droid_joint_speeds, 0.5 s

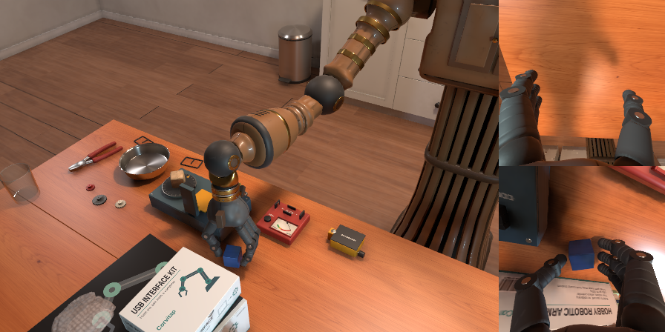R joints 43 15 53 -158 85 60, 716 -351 32, 21 16 -96, -37 93 7, 48, tips 0 -33 145, 23 33 147, 0 33 147, -23 33 147. L joints 48 0 55 0 -103 90, 699 237 83, 0 0 -100, 0 -100 0, 126, tips 0 76 145, 23 -74 147, 0 -74 147, -23 -74 147. Torso joints 722. Camera 1162 67 783, -61 -47 -64, -57 82 -6

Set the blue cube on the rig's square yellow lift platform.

[0.00, -0.01, -0.04, 0.00, -0.04, -0.01, 0.69, 0.000, 0.015, 0.000, 0.000, -0.016, 0.000, 0.000, -0.016, 0.000, 0.000, -0.016, 0.000, 0.00, 0.00, 0.00, 0.00, 0.00, 0.00, 0.00, 0.000, 0.000, 0.000, 0.000, 0.000, 0.000, 0.000, 0.000, 0.000, 0.000, 0.000, 0.000, 0.000]
